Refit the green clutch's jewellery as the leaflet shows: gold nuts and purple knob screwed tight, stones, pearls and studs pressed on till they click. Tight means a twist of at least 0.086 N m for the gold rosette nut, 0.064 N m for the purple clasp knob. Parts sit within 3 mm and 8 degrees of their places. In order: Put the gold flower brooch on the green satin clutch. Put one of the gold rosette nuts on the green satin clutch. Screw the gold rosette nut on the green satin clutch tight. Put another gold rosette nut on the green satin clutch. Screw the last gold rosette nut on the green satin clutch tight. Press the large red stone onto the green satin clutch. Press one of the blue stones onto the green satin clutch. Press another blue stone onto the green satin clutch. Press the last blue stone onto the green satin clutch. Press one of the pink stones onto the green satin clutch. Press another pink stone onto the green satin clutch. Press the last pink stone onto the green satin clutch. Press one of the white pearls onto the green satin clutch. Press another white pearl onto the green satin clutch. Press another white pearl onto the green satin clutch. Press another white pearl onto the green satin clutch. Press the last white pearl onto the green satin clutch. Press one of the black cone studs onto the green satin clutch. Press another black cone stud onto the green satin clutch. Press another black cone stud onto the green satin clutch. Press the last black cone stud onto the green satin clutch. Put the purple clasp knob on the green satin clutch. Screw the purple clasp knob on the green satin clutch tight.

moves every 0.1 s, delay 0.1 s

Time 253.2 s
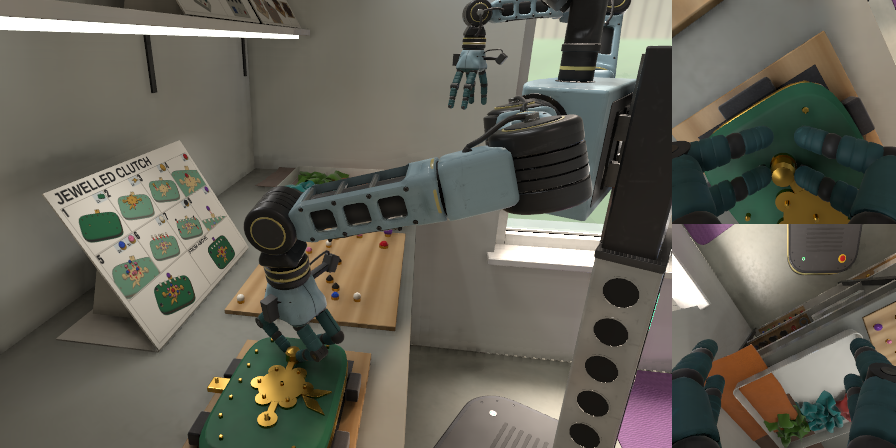C522 R588540577500600499438499422112t519434631i519566631m481566631r481434631e664483566 L487608391512598513574500432012t519514609i519485609m481482609r481516610e553533370

L501500501t500495500i500505501
Lt500495500i500505500
Lt500495500i500505500
Lt500500499i500501499m500502499r500498499
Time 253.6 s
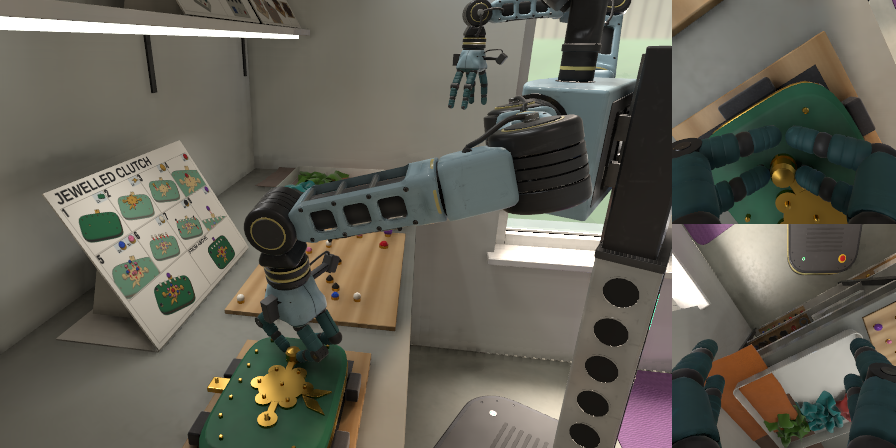C522 R588540577500600499438499422112t519434631i519566631m481566631r481434631e664483566 L487609391512598513574500432001t519508609i519491610m481481609r481517610e553533370

Lt500499498i500503497m500505497r500494497
Lt500497496i500507493m500509494r500490494
Lt500494495i500509492m500512493r500488492
Lt500495496
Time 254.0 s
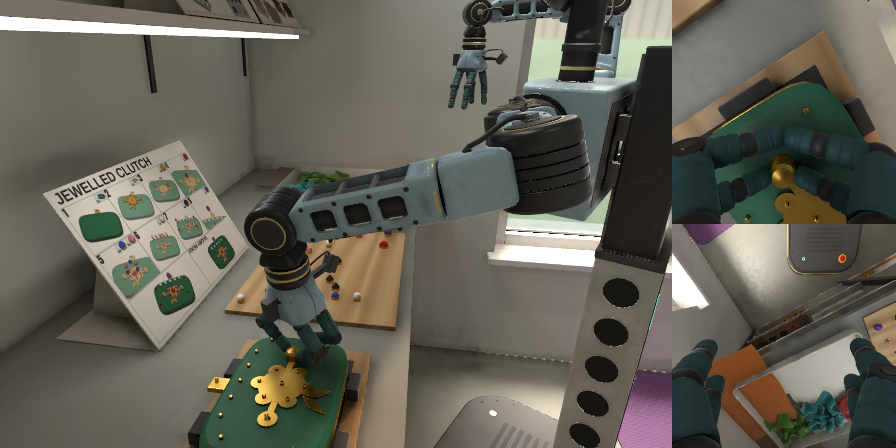C522 R588540577500600499438499422112t519434631i519566631m481566631r481434631e664483566 L487609391512598513574500433000t519506607i519494607m481484607r481515608e553533370

Lt500497498i500506496m500507496r500493495
Lt500499499i500503498m500503498r500497498
L501501500500504500500m500503499
L502501499500511500500t500500501i500501500m500501500r500499500
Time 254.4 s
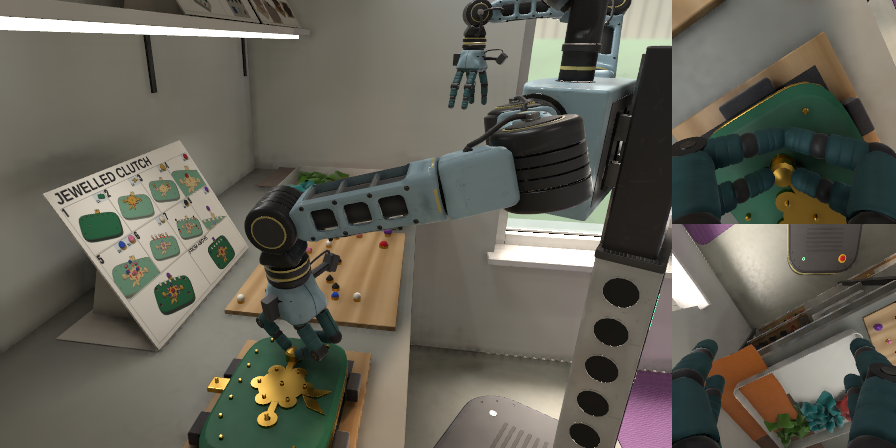C522 R588540577500600499438499422112t519434631i519566631m481566631r481434631e664483566 L487608391512598513574500432000t519506607i519494607m481485607r481514607e553533370

L504500497500523500500t500499500
L504500495500535500500t500499500
L504500494500544500500e496502501
L504500493500548500500e496503501
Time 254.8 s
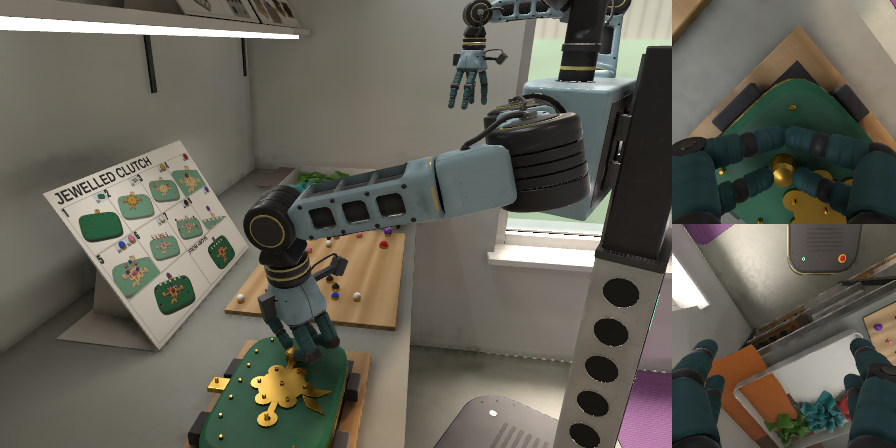C522 R588540577500600499438499422112t519434631i519566631m481566631r481434631e664483566 L488608390514598510554500416000t519507608i519494608m481484607r481514607e552532370

L503500492500549499500e496503501
L503500492500550499500e497501501
L501500491500550499500
L500500492500551500500
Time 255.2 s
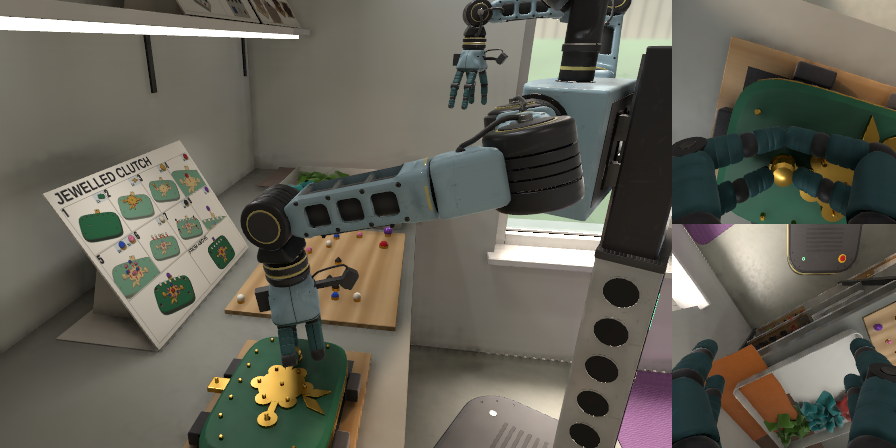C522 R588540577500600499438499422112t519434631i519566631m481566631r481434631e664483566 L489608387518598501503501400000t519507608i519494608m481484607r481515608e551533370

L499500492500547500500
L499501494500539500500
L499501496499527500500
L500500498499515500500
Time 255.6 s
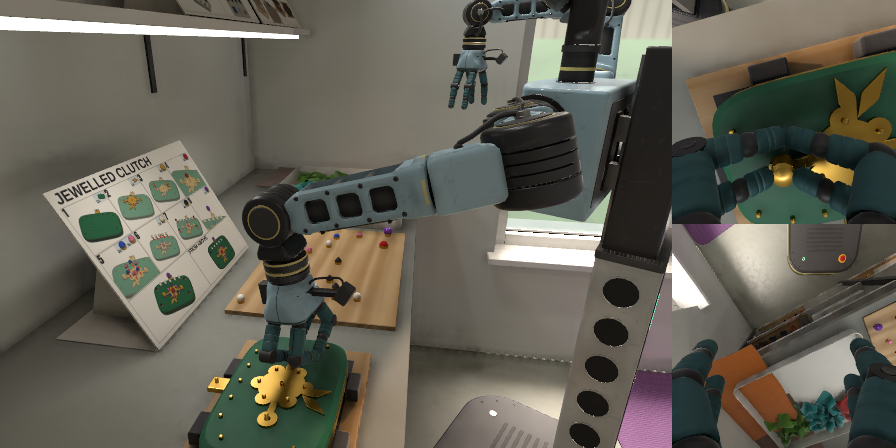C522 R588540577500600499438499422112t519434631i519566631m481566631r481434631e664484566 L488608385516598493455501411000t519507608i519494608m481484607r481515608e551532371

hold
hold
L501501500500501500500
hold
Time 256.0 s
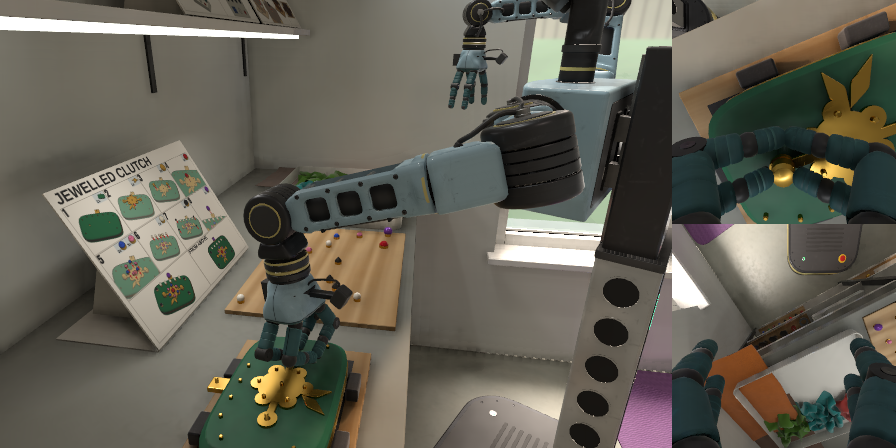C522 R588540577500600499438499422112t519434631i519566631m481566631r481434631e664484566 L488608384515598491447500415000t519507608i519494608m481485607r481515608e551532371

hold
hold
hold
hold
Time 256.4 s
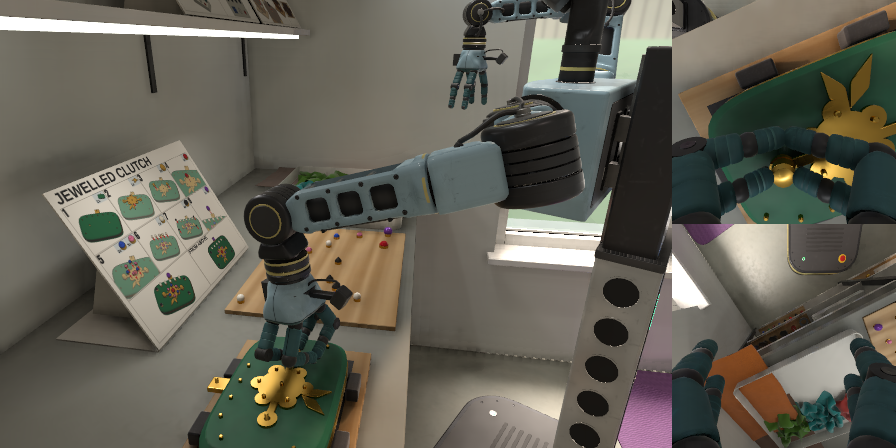C522 R588540577500600499438499422112t519434631i519566631m481566631r481434631e664484566 L488608384515598491446500416000t519507608i519494608m481485607r481515608e551532371

hold
hold
hold
hold
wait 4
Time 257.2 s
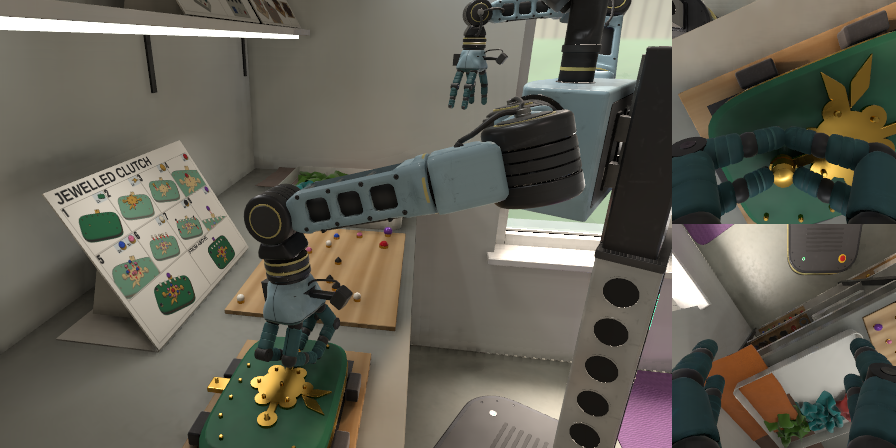C522 R588540577500600499438499422112t519434631i519566631m481566631r481434631e664484566 L488608384515598491446500416000t519507608i519494608m481485607r481515608e551532371

hold
hold
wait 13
L500500499500506500500e500503500
L499500498500513500500e500503500
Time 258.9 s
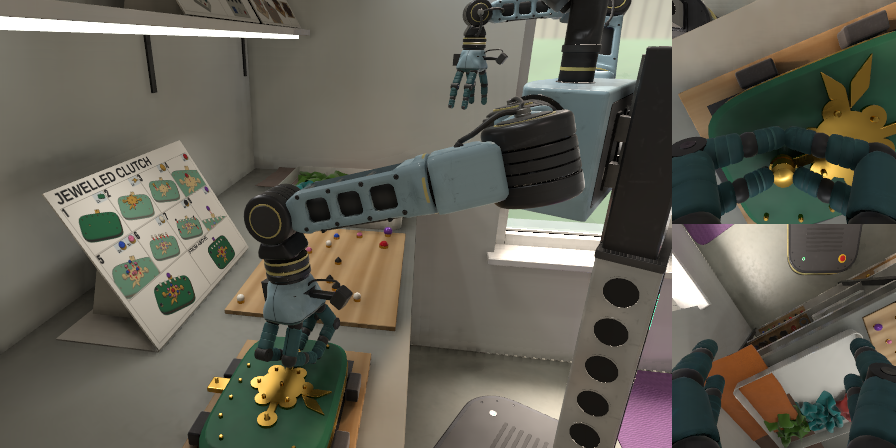C522 R588540577500600499438499422112t519434631i519566631m481566631r481434631e664484566 L488608384515598491446500416000t519507608i519494608m481485607r481515608e551532371

L499500498500519500500e500503500
L499500498500520500500
L499501498499515500500
hold
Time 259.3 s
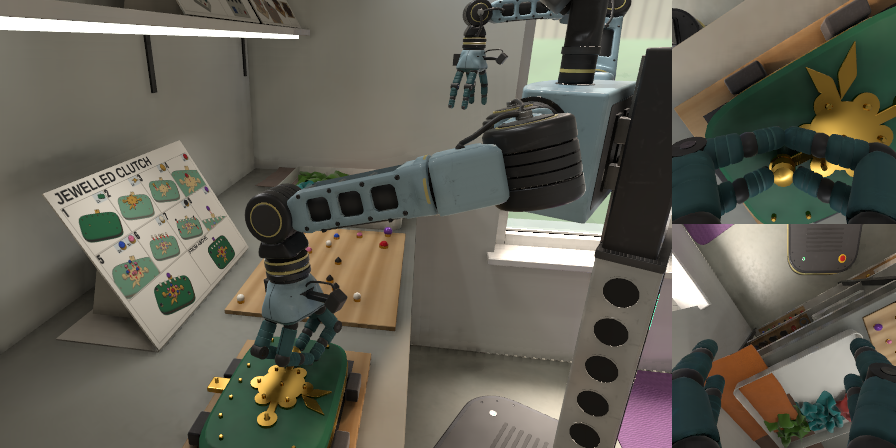C522 R588540577500600499438499422112t519434631i519566631m481566631r481434631e664484566 L487608384513598489433501426000t519507608i519494608m481485607r481515608e551532371

hold
hold
hold
hold
hold
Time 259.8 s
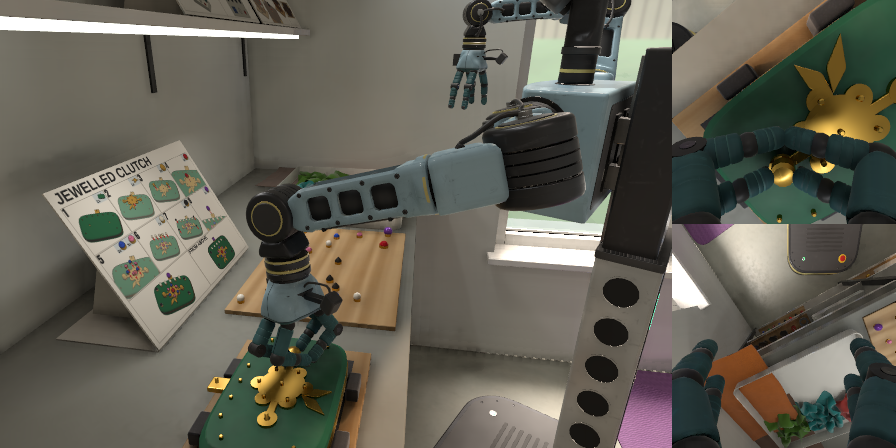C522 R588540577500600499438499422112t519434631i519566631m481566631r481434631e664484566 L487608384512598487428500431000t519507608i519494608m481485607r481515608e551532371

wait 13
L501500499500507499500
L500500498500513499500
L498500498500519500500
L498501498500520500500
L498501499500515500500
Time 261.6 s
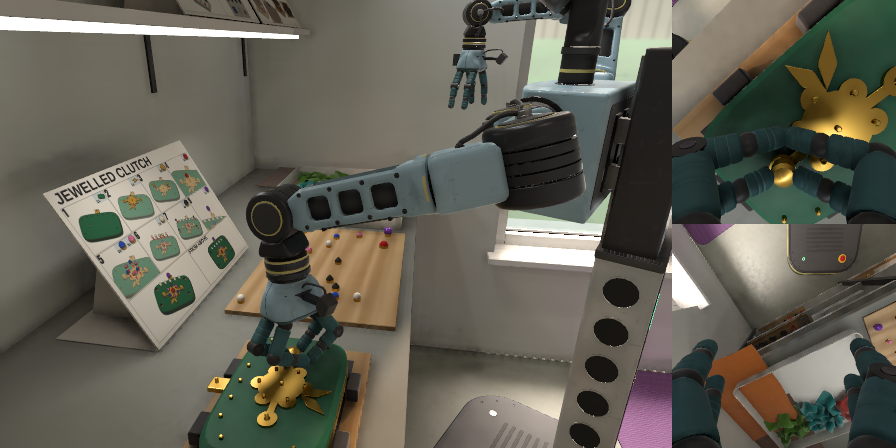C522 R588540577500600499438499422112t519434631i519566631m481566631r481434631e664484566 L487608383511598486420501440000t519507608i519494608m481485607r481515608e551532371

hold
hold
hold
hold
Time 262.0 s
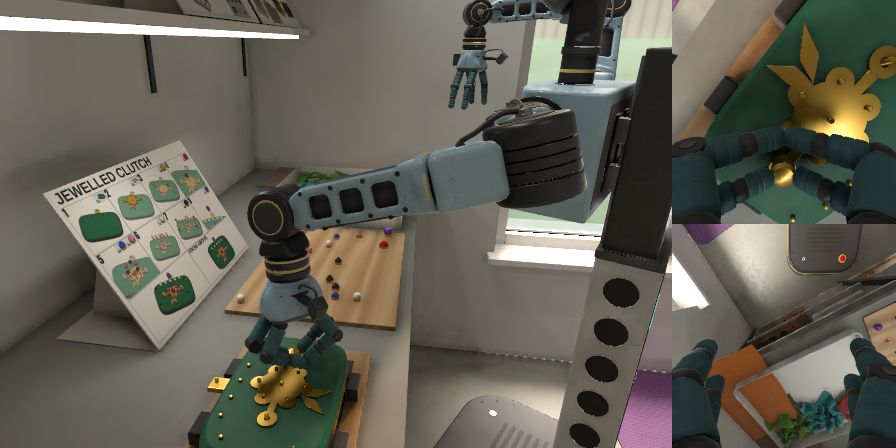C522 R588540577500600499438499422112t519434631i519566631m481566631r481434631e664484566 L486608383510598485413501450000t519507608i519494608m481485607r481515608e551531371

hold
hold
hold
hold
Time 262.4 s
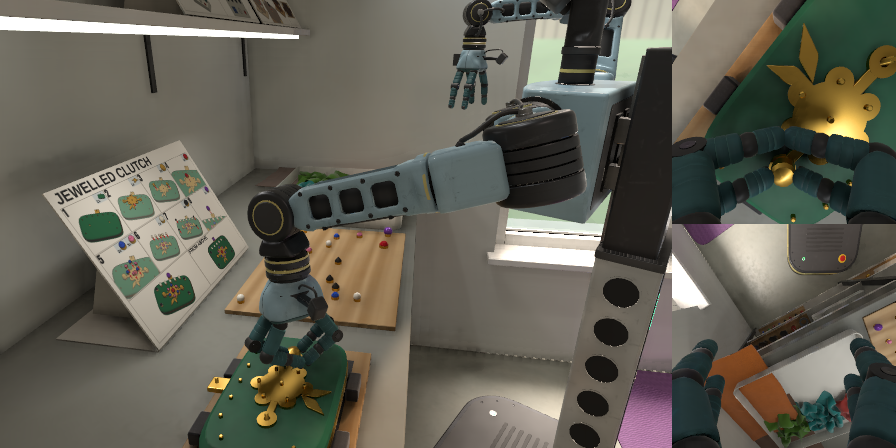C522 R588540577500600499438499422112t519434631i519566631m481566631r481434631e664484566 L486608383509598485413501451000t519507608i519494608m481485607r481515608e551531371

hold
hold
hold
hold
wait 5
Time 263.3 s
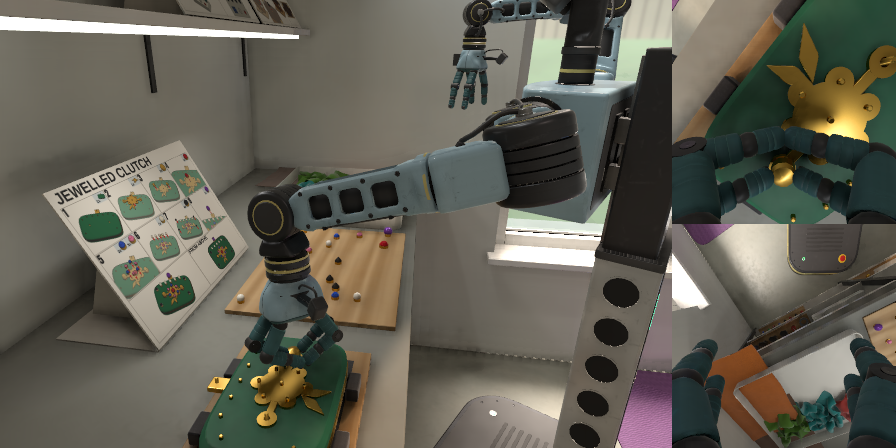C522 R588540577500600499438499422112t519434631i519566631m481566631r481434631e664484566 L486608383509598485413501451000t519507608i519494608m481485607r481515608e551531371

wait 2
Lt500500499i500501499m500501500
Lt500504500i500496500m500499500r500501500
Lt500511501i500489501m500495501r500505501
L501500500t500512501i500485501m500494502r500507502
Lt500511501m500494502r500507502
Lr500504501
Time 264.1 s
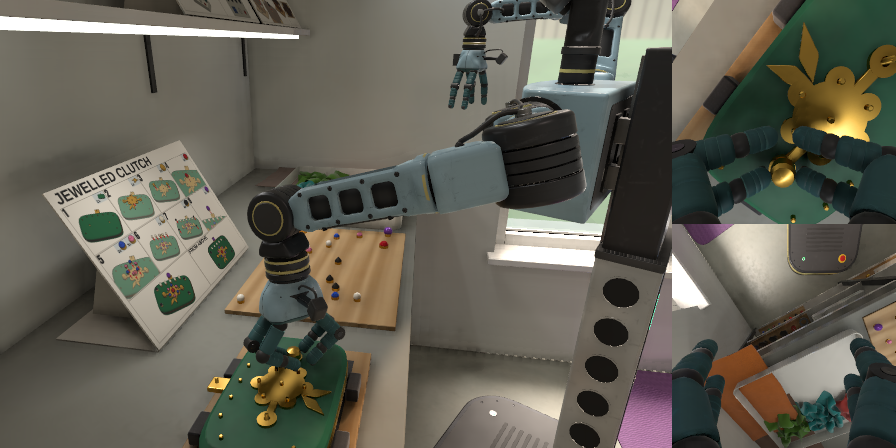C522 R588540577500600499438499422112t519434631i519566631m481566631r481434631e664484566 L486609383510598485413501451014t519516609i519485609m481481608r481518608e551531371

Lm500498500
hold
L501499500499501500500
L501497499496502498500
